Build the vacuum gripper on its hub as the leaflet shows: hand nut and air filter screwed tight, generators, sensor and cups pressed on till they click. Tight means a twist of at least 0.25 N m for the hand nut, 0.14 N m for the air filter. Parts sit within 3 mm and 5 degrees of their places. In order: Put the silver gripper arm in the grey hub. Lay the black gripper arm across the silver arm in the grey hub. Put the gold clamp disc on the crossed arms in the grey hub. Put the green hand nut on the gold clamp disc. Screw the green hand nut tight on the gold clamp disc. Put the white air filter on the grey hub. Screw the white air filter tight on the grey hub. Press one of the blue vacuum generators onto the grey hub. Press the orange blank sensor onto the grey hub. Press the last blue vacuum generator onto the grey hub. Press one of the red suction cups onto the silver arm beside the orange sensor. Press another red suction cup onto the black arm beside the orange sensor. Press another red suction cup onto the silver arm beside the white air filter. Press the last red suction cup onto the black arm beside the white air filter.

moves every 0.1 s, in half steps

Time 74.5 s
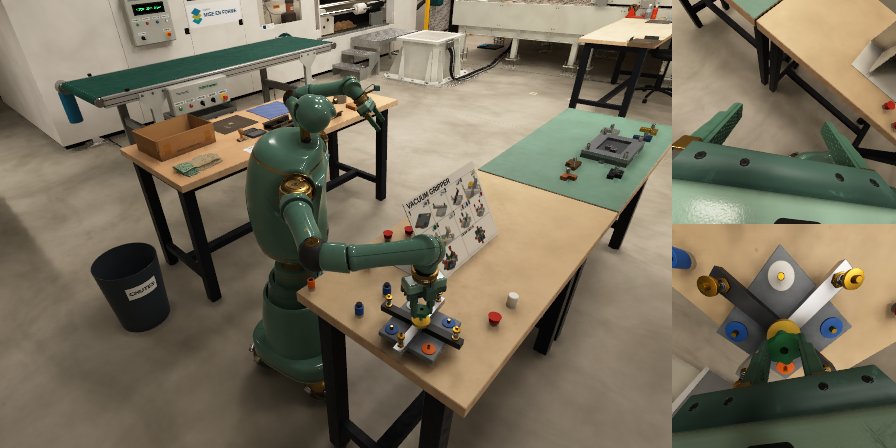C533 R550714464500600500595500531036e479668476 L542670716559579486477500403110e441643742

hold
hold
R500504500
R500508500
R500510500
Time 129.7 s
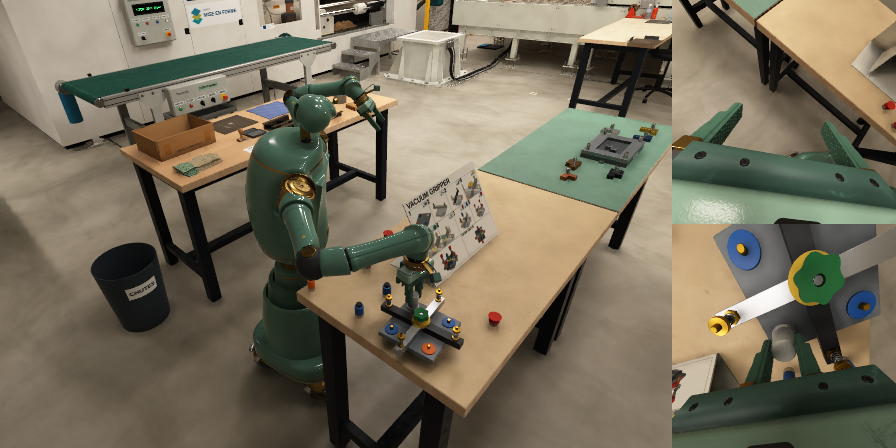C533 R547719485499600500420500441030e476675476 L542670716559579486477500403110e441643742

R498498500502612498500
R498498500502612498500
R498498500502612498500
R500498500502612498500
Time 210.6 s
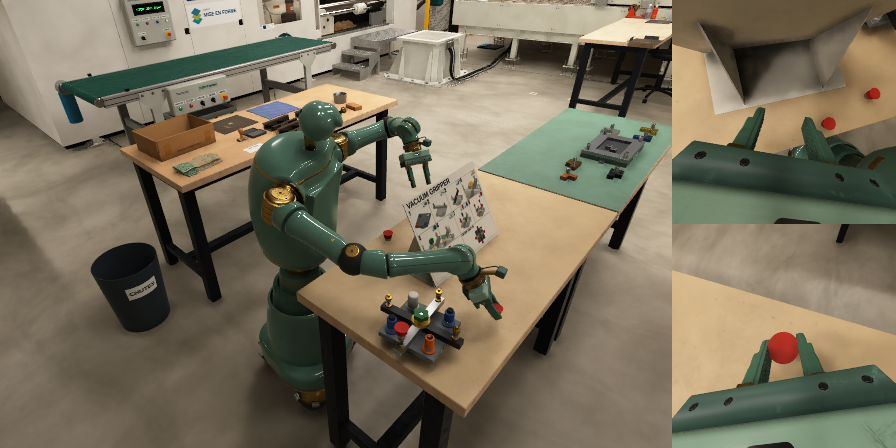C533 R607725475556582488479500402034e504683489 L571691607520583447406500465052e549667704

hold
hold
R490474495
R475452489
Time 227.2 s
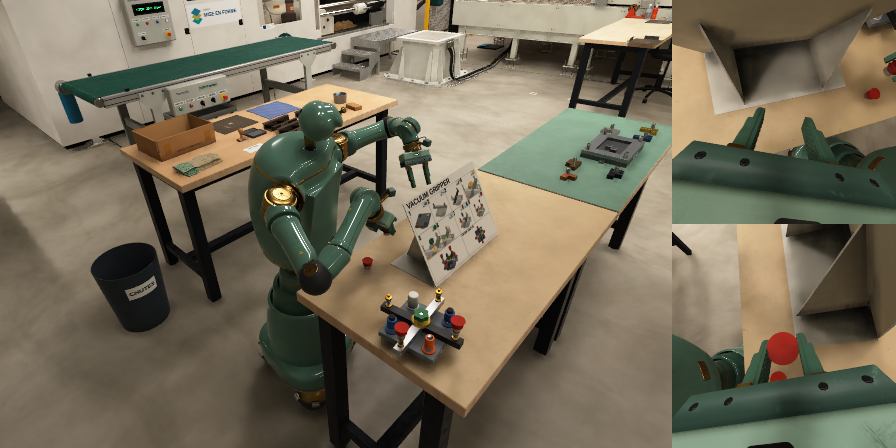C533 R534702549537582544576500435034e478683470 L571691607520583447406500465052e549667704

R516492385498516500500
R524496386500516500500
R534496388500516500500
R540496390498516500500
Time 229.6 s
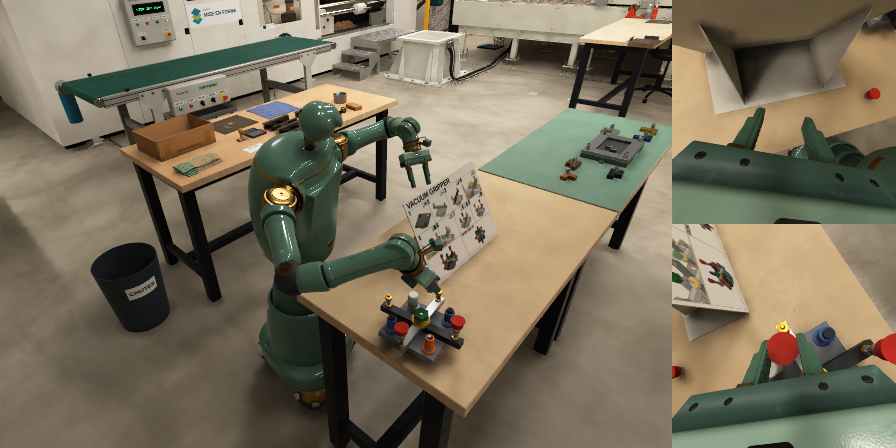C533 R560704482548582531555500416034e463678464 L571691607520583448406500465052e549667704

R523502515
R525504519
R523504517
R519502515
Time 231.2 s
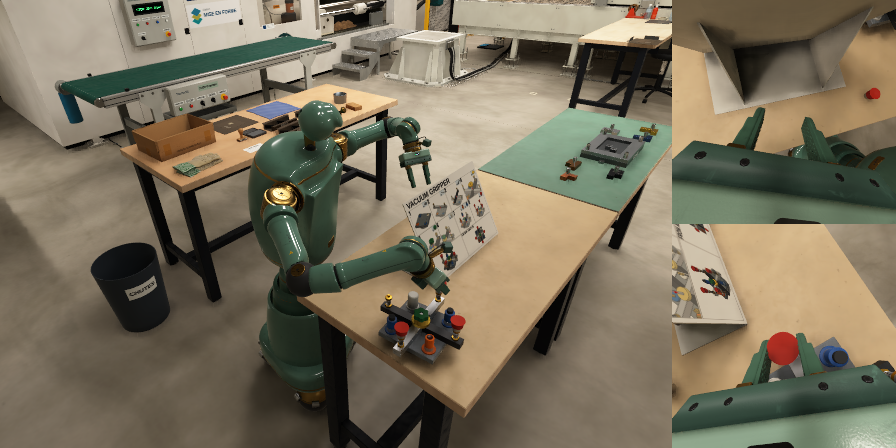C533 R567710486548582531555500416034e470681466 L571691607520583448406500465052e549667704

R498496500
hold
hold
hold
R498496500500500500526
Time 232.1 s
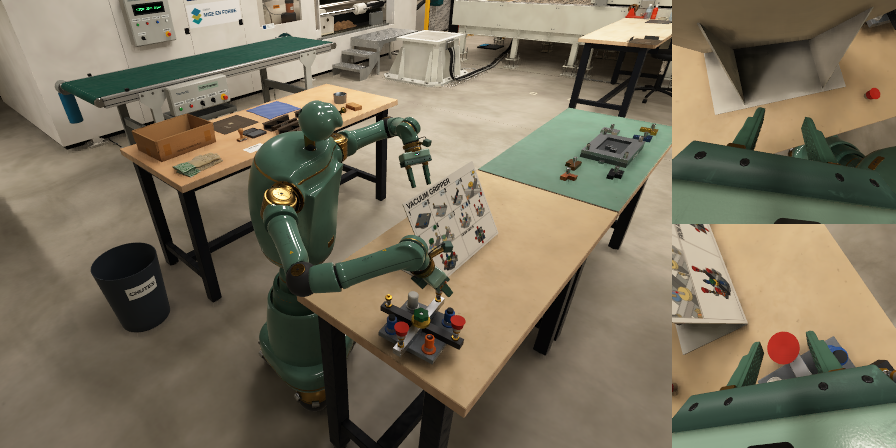C533 R567709486548582531555500416060e470681466 L571691607520583448406500465052e549667704

R500476502
R498454502
R492444508500494500500
R483446519500488500500
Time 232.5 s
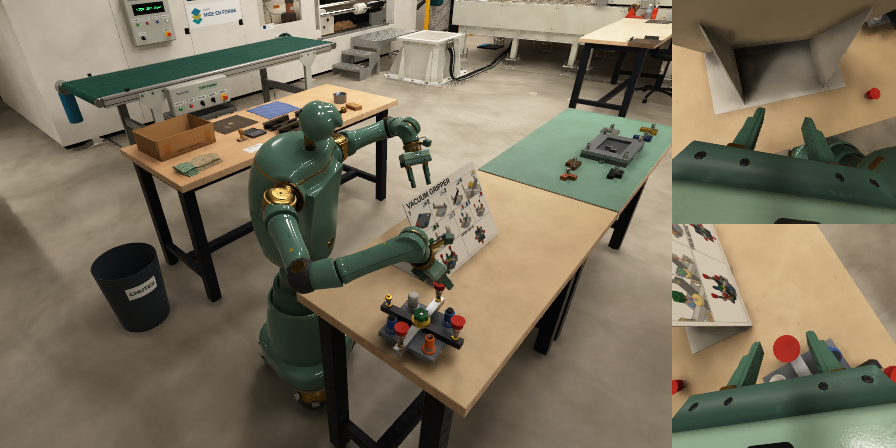C533 R567701487547582532556500417060e471677466 L571691607520583448406500465052e549667704

R466464540498480500500
R451484559498474502500
R442504569498468502500
R438518572498464502500
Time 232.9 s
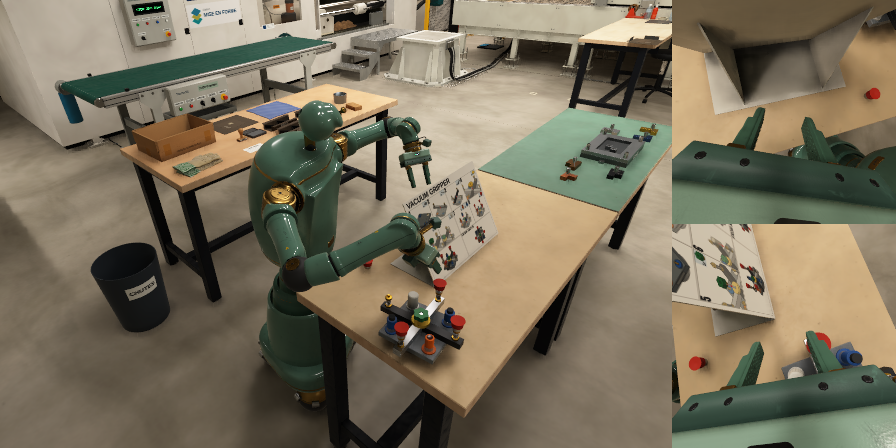C533 R557697498540583539570499429060e468675465 L571691607520583447406500465052e549667704

R440526570500462502500
R442528567500462502500
R444528565498462502500
R443528563498462502500
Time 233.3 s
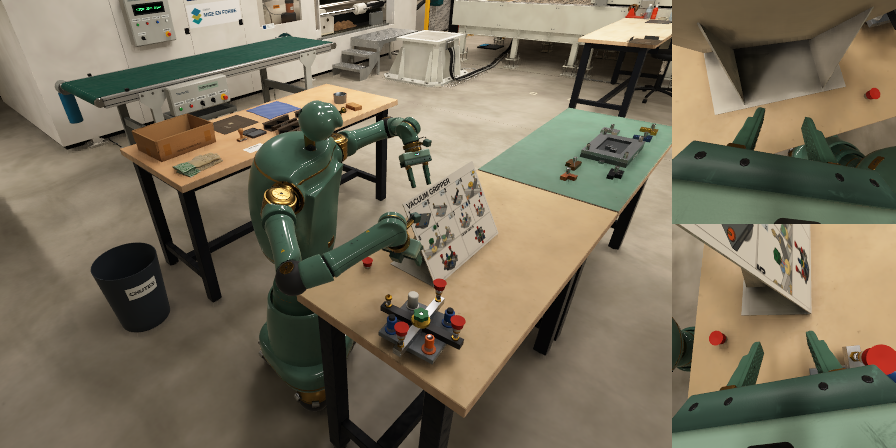C533 R545703512528584547587499450060e464678464 L571691607520583448406500465052e549667704

R443528563498462502500
R443528563498462502500
R442528565498462502500
R440530568498462502500
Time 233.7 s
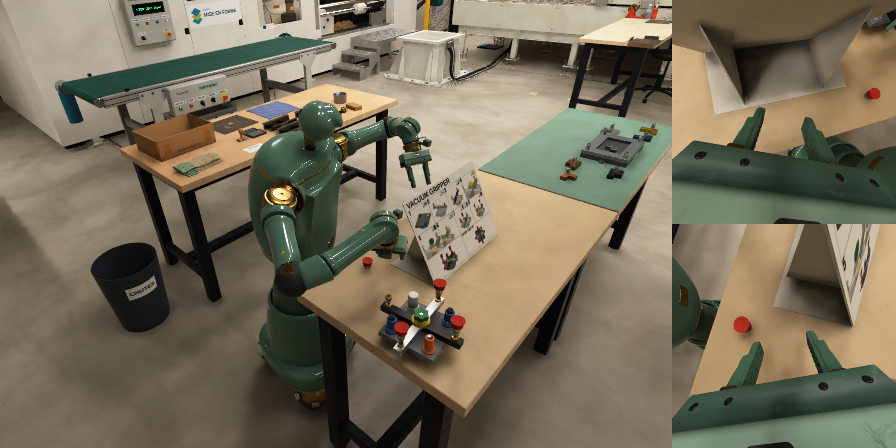C533 R533709526513585551597499476060e463680464 L571691607520583448406500465052e549667704

R438532570498464502500
R440530568498468502500
R449524557500474500500
R460518542500482500500
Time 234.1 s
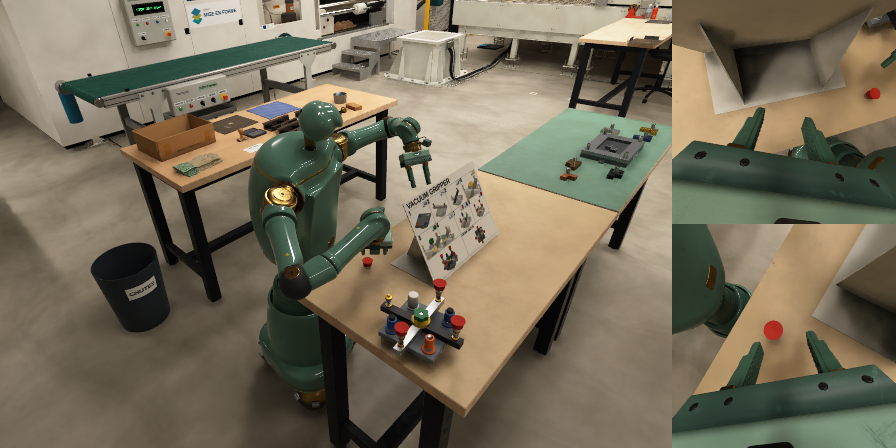C533 R520715539501586552600499500060e465683465 L571691607520583448406500465052e549667704

R474512528500490500500
R485506517500494500500
hold
R498500502
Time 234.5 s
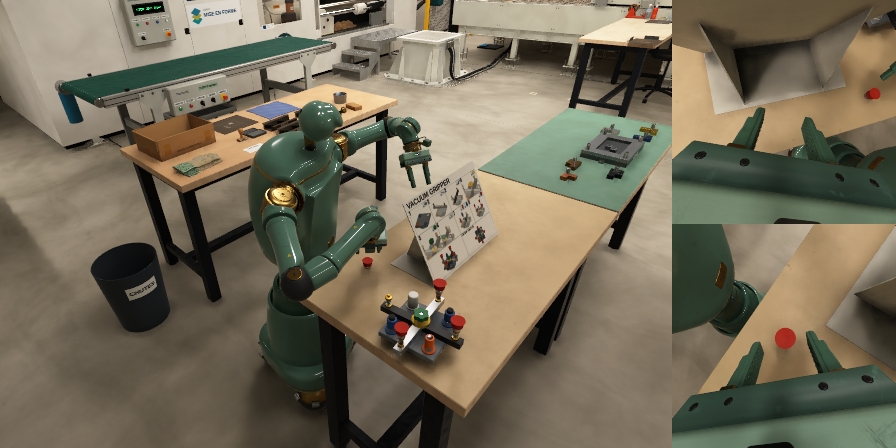C533 R516717544498586551600499505060e466684466 L571691607520583448406500465052e549667704

hold
hold
R498512508
R497526516
R497538520
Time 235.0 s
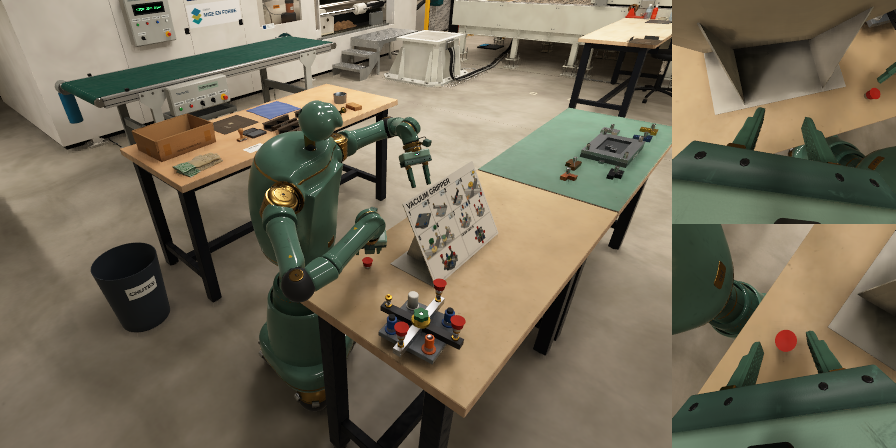C533 R516720545498586552600499505060e467686466 L571691607520583448406500465052e549667704

R497548520
R497552516500500500500
R498548508
R498538502
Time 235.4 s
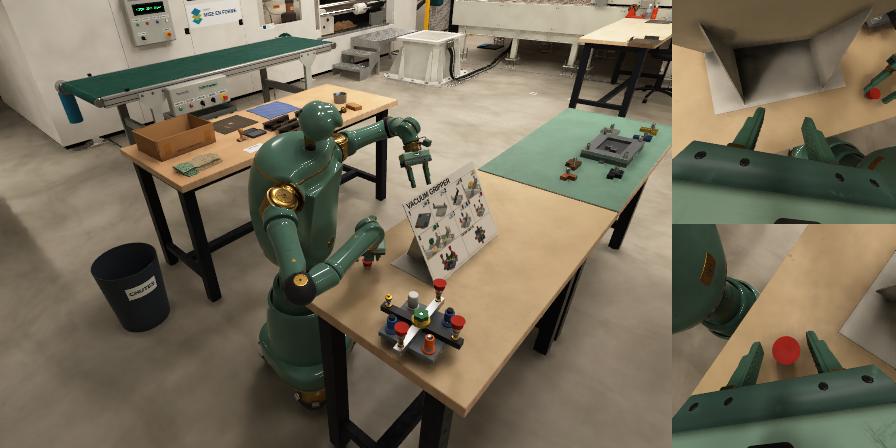C533 R516730549497586552600500505060e467691468 L571691607520583448406500465052e549667704

R500526500
R500514500
hold
hold
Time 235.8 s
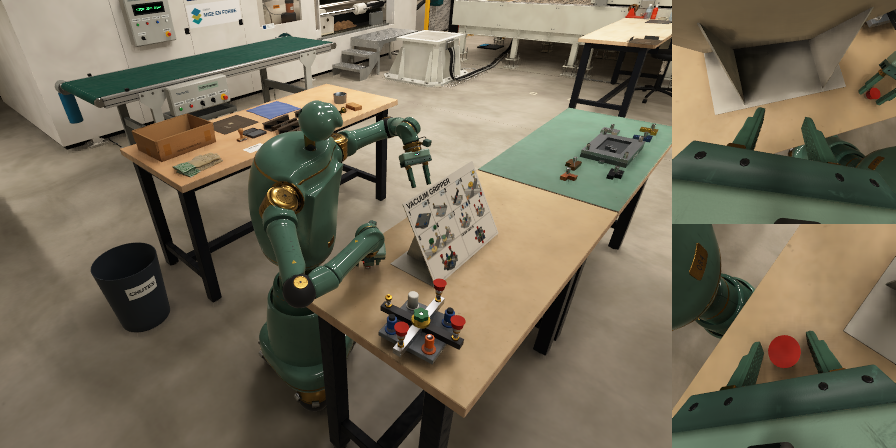C533 R516734549498586552600500505060e466693468 L571691607520583448406500465052e549667704

hold
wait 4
R500498502500500500460
R500498502500500500460
R500500500500500500460
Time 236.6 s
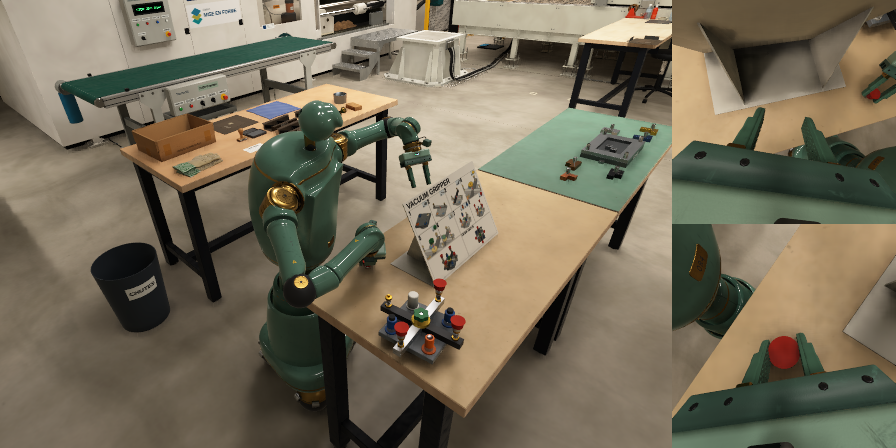C533 R516734549498586552600500505035e467693468 L571691607520583448406500465052e549667704

R500500500500500500490
R498490500500500500490
R500474500500502500490
R500462492500506500500
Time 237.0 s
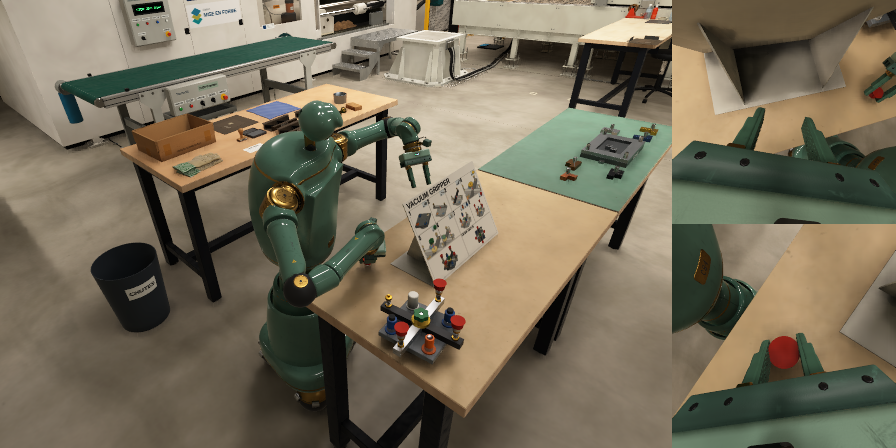C533 R516730549498586552600500504034e467692468 L571691607520583448406500465052e549667704

R501460480500512500500
R501468478500512500500
hold
hold
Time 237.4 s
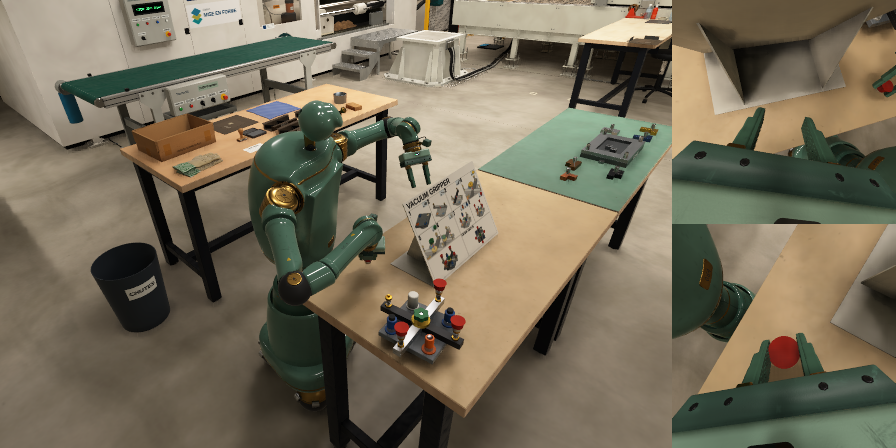C533 R516725545502586552600500498034e464688466 L571691607520583448406500465052e549667704

hold
hold
hold
R501488480500510500500
R504474456500522500500
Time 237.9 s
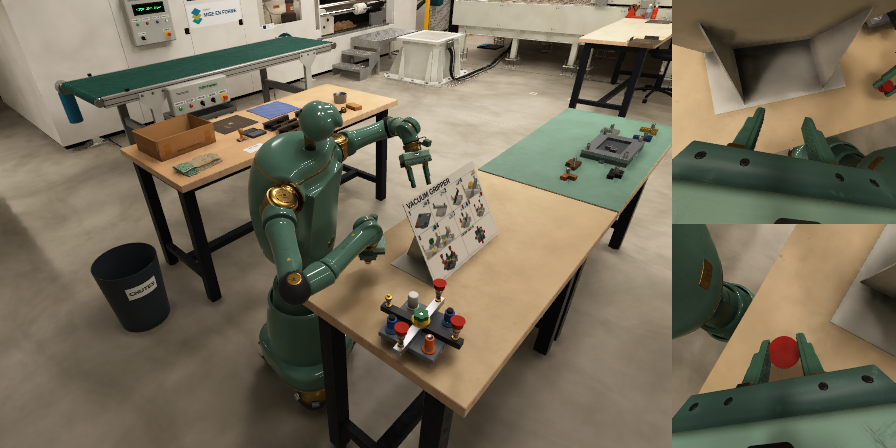C533 R516725544503586551600500495034e463688466 L571691607520583448406500465052e549667704

R504466430500536500500
R507462409500548500500
R508462399500558500500
R508462395500562500500
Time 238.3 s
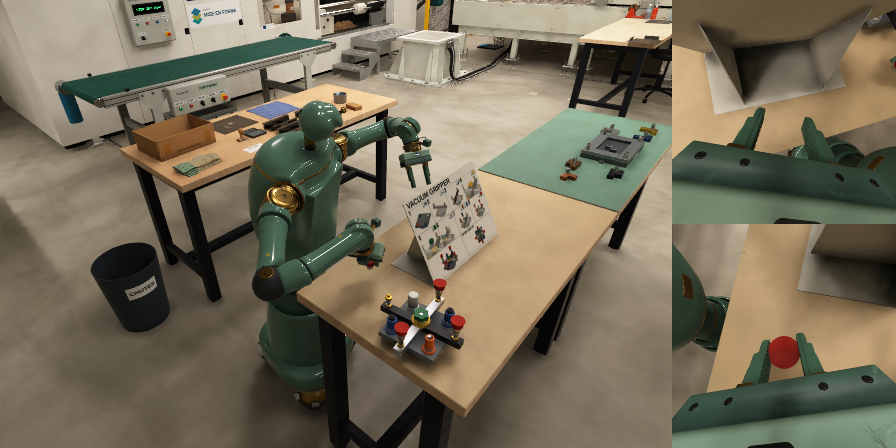C533 R518717526520586548592500462034e446679462 L571691607520583447406500465052e549667704

R508462395500562500500
R508460395500562498500
R508460393500562498500
R506462389500560500500
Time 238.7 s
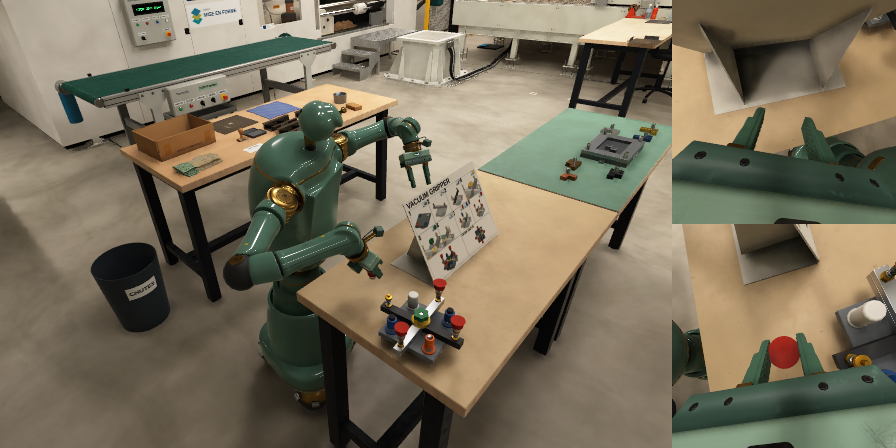C533 R520709503539585534565500424034e430670463 L571691607520583447406500465052e549667704

R506464391500554500500
R504466400500548500500
R502478422498534500500
R501494448498520500500
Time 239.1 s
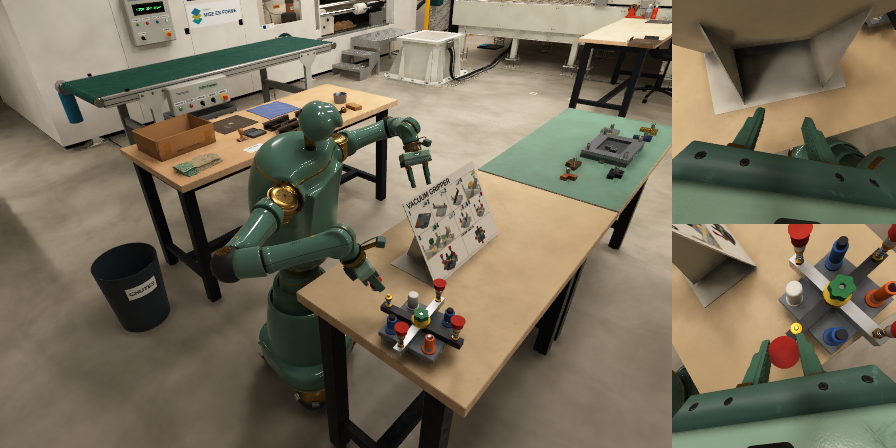C533 R522702482548586519535501406034e423665465 L571691607520583447406500465052e549667704

R502506472498510500500
R501510490
hold
R498502502
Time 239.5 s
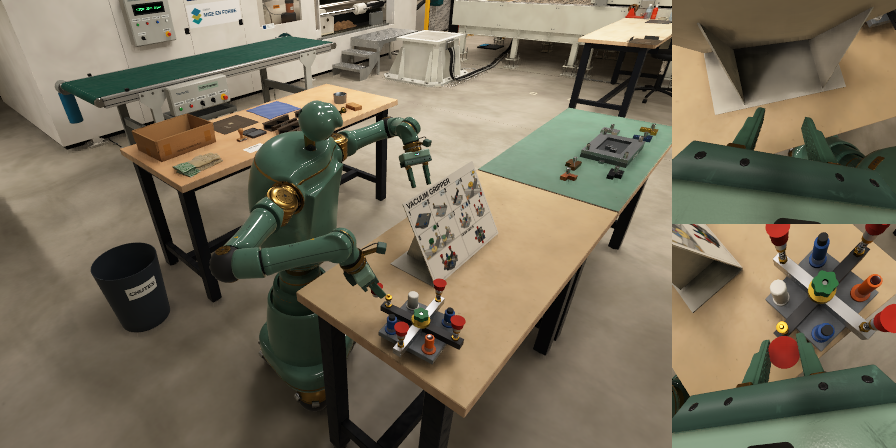C533 R522704478549586516531500405034e423665465 L571691607520583448406500465052e549667704

R498500502
hold
hold
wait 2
R510500503
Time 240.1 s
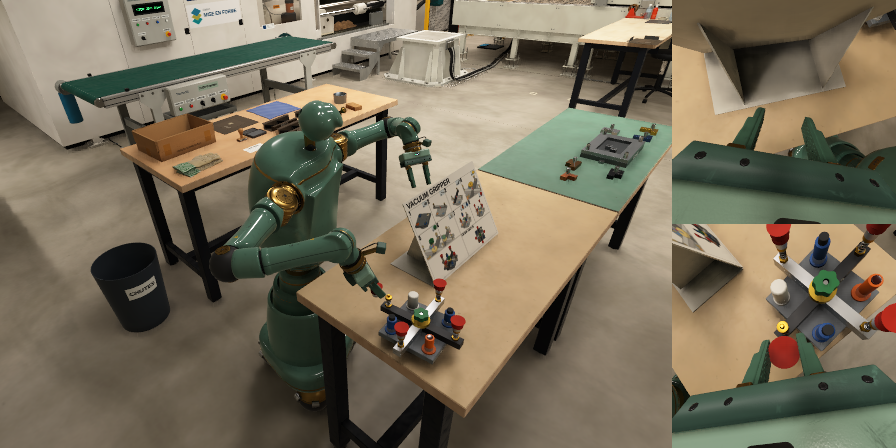C533 R522704478549586516531500405034e423665465 L571691607520583448406500465052e549667704

R521502509
R531502512
R535502512
R531502510
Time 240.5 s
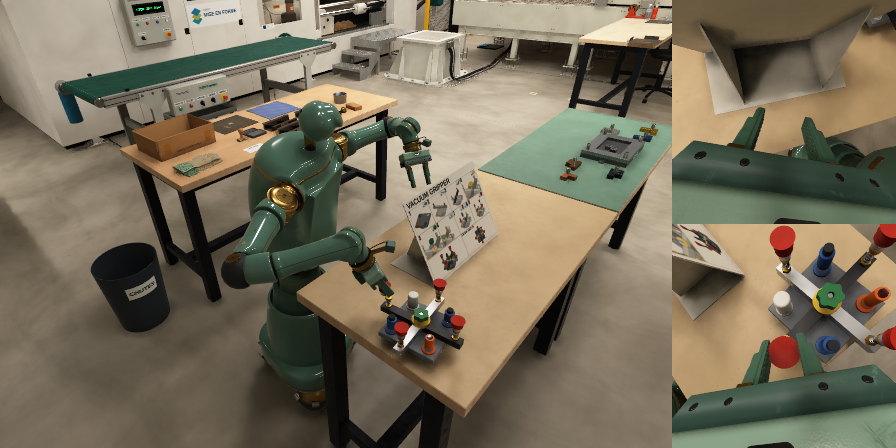C533 R529705481549586516531500405034e430670463 L571691607520583448406500465052e549667704

R525502509
R514504505
R504508502
R498512500
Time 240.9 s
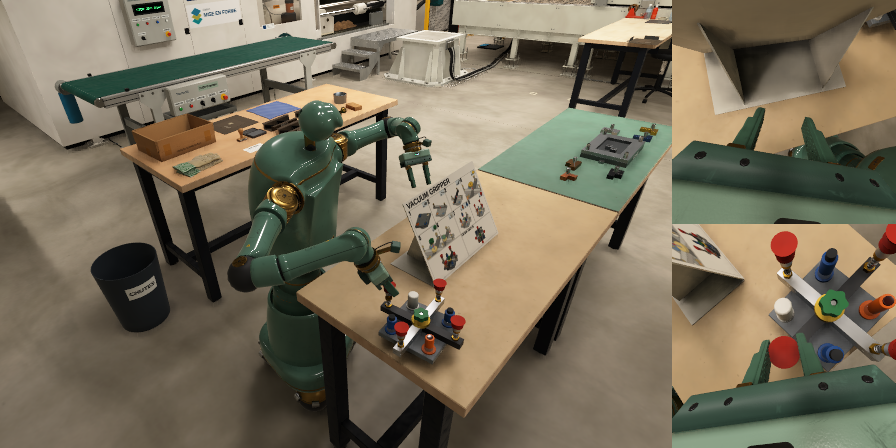C533 R531706482549586516531500405034e434672463 L571691607520583448406500465052e549667704

R498512500
R500512500
R500510500
R500512502
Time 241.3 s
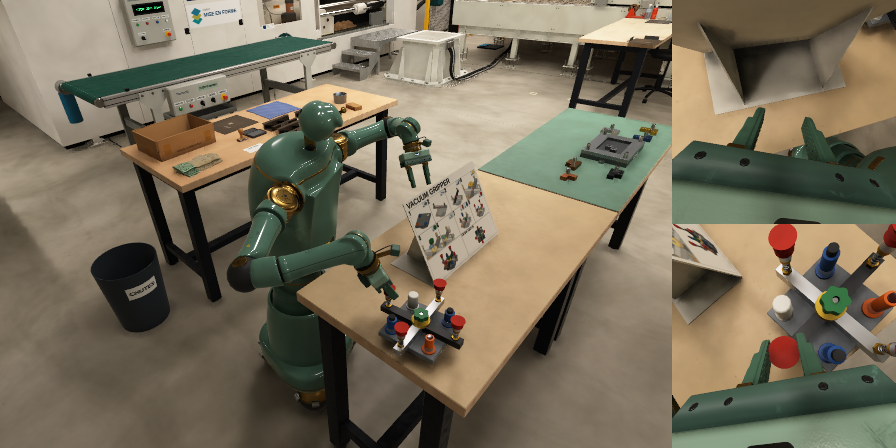C533 R531709481549586516531500405034e433672463 L571691607520583448406500465052e549667704

R498510502
R498508502
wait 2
R500502502
R500498502
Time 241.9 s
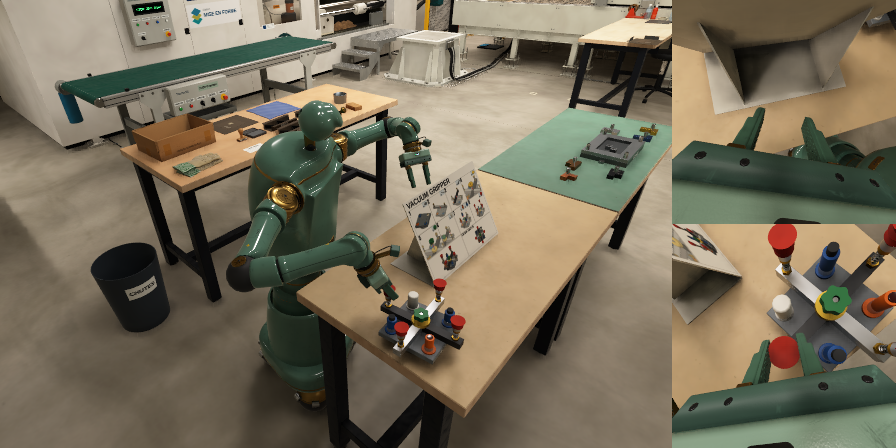C533 R531709481549586516531500405034e433672463 L571691607520583448406500465052e549667704

R500496502
hold
hold
R500496502500500500518
hold
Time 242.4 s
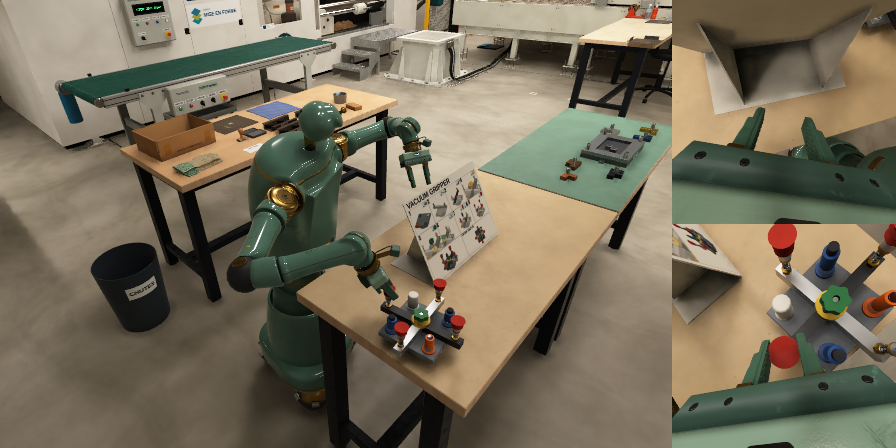C533 R531709481549586516531500405036e433672463 L571691607520583448406500465052e549667704

hold
hold
R498488500
R498466502
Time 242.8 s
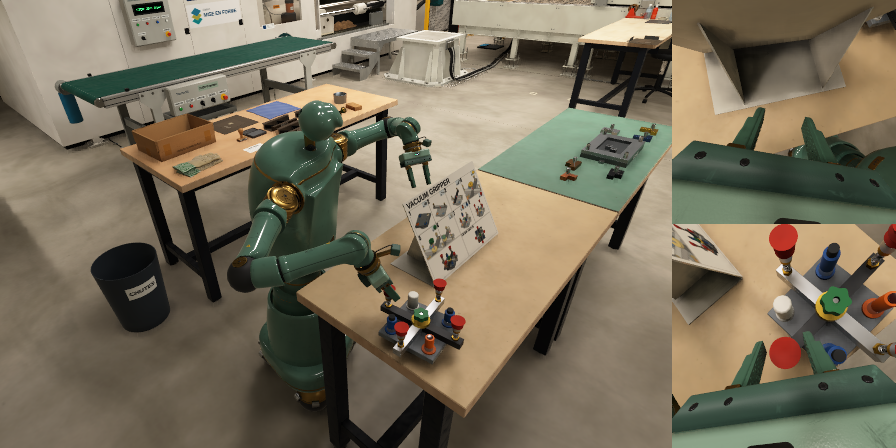C533 R531708482549586516531500405052e434672463 L571691607520583448406500465052e549667704

R503448518500496498500
R508440544502492498500
R512446571502490498500
R515462591502488496500e552504497
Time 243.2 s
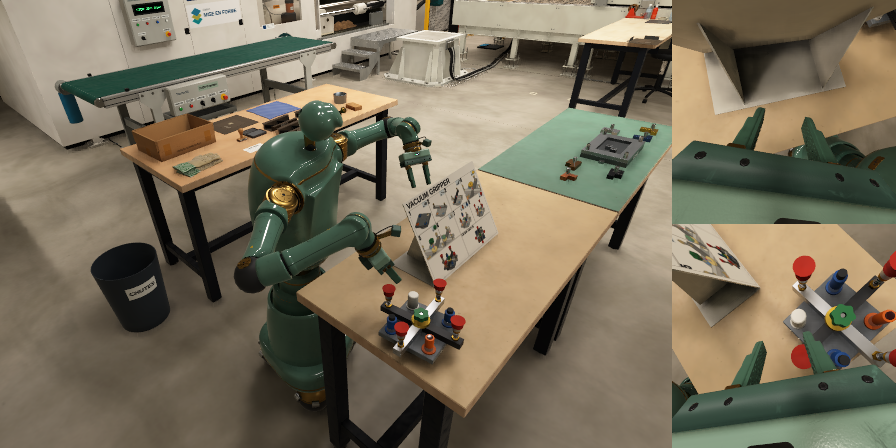C533 R533696490549585519536500407052e440673462 L571691607520583448406500465052e549667704

R518476603502488496500
R520482605504488496500
R517488593504488496500
R512490571502492498500
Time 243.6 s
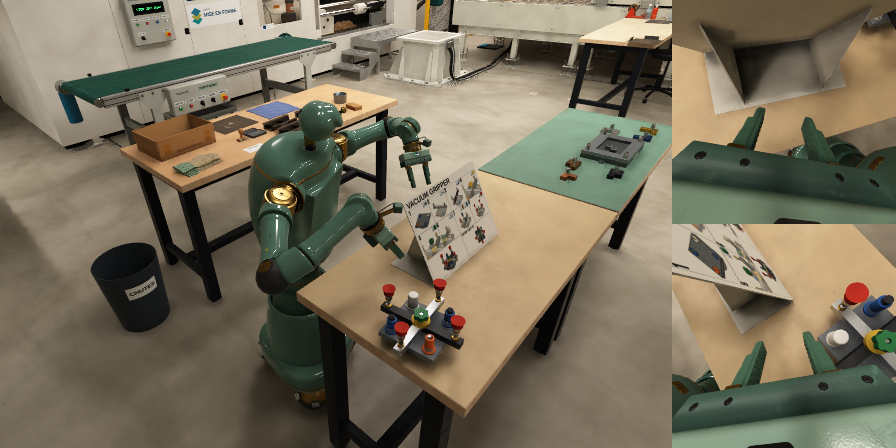C533 R537692511550583524544500410052e453675462 L571691607520583448406500465052e549667704

R507492550502494498500
R504496532
R503498516
R500498506
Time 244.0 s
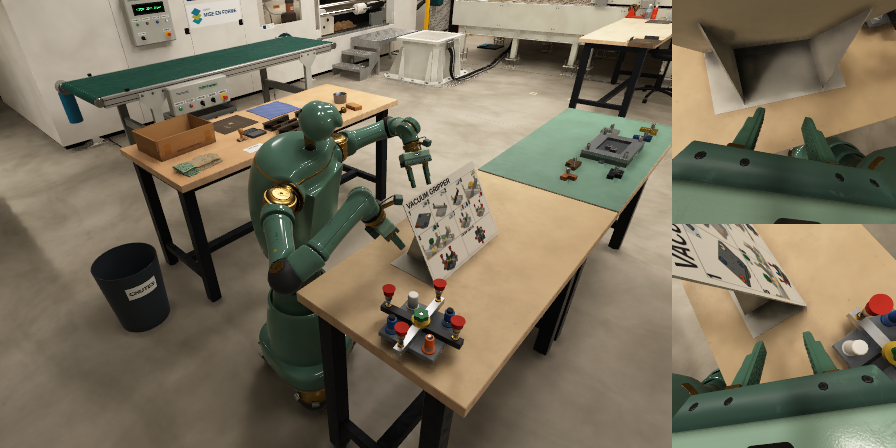C533 R538691519550583526546500411052e459676463 L571691607520583448406500465052e549667704

hold
hold
hold
R500500500
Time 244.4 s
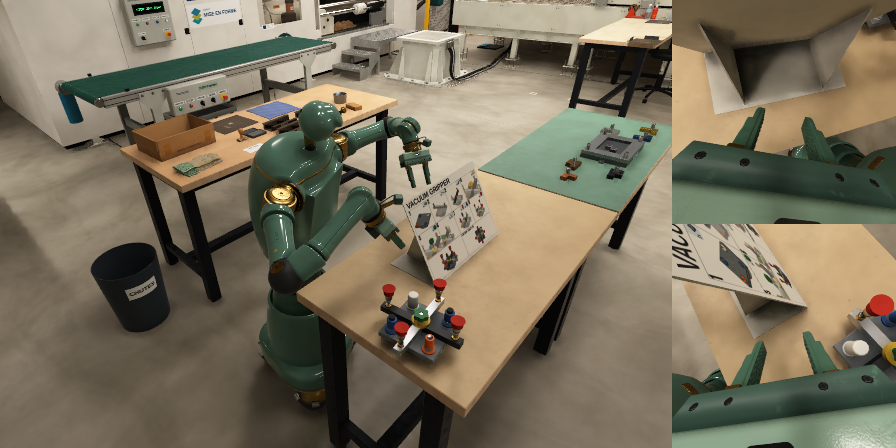C533 R538691519550583526546500411052e460676463 L571691607520583448406500465052e549667704

hold
hold
hold
hold
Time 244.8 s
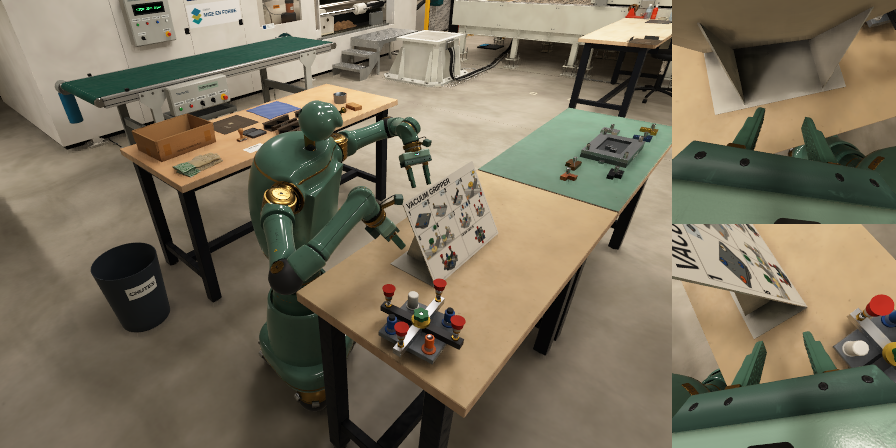C533 R538691519550583526546500411052e460676463 L571691607520583448406500465052e549667704

done
